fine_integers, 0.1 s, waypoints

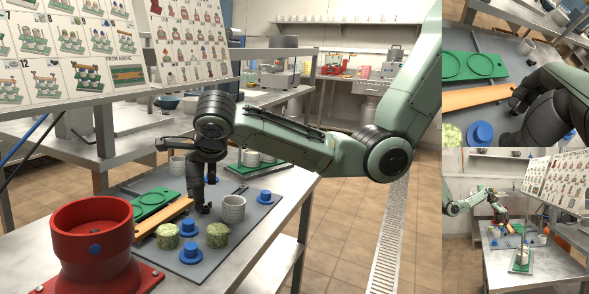R 600 50 86, -1 -1 -100, 36 -93 1, 45, tips 20 24 149, 30 88 150, 8 88 150, -13 49 79. Base. Camera 424 715 442, 17 -93 -31, -98 -19 4
60043,4966,8619,30809,5680,-184,4532,1952,2359,14902,3038,8788,15007,808,8816,15017,-1336,4864,7936,0,0,0

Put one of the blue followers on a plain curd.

61189,7364,7012,30926,5538,-47,4623,1942,2374,14902,3131,8788,15006,805,8821,15013,-1336,4859,7924,2,1,8
